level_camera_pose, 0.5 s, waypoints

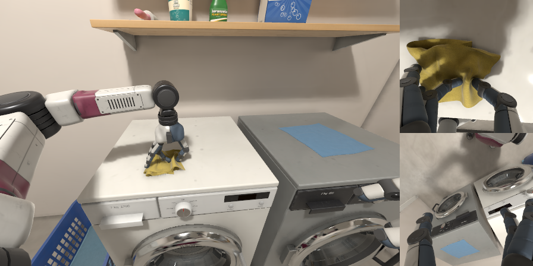R 283 161 68, 5 98 16, -95 0 32, 126, tips 0 -76 145, 23 103 129, 0 74 147, -23 103 129. L -97 344 436, 1 100 0, 99 -1 14, 16, tips 0 19 143, 23 -87 140, 0 -15 144, -23 -87 141. Camera 1211, 0 48 88, 100 0 0
R571540267505598516405500532126t500500500i500500500m500500500r500500500 L476586359501600500599499514016t500500500i500500500m500500500r500500500

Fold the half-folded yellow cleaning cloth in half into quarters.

L474587359500600500599500514011t500496501i500505503m500502501r500506502
